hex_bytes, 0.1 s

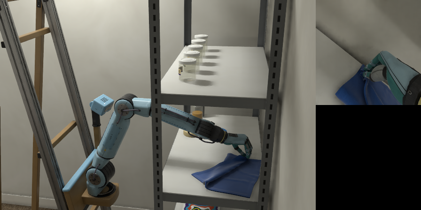R 392 825 1573, 46 89 -1, 89 -46 -3, 0, tips 15 36 126, 21 52 126, 4 49 126, -12 47 122, -28 49 110. Camera 1815, -1 34 94, 100 2 0

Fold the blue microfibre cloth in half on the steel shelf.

8088067FD800800800FFF800800800800800800800800800800800800800800800
